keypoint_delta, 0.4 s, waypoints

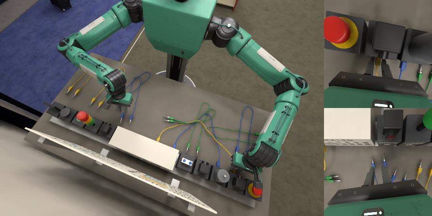R -192 708 295, -4 97 -25, -98 0 18, 21. L 363 760 12, -10 96 -24, -93 0 37, 21. Base. Camera 819, 2 91 40, 100 -2 0

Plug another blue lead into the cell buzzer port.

R473528511501501501501501500 L501486503499500497499500497 B500500501
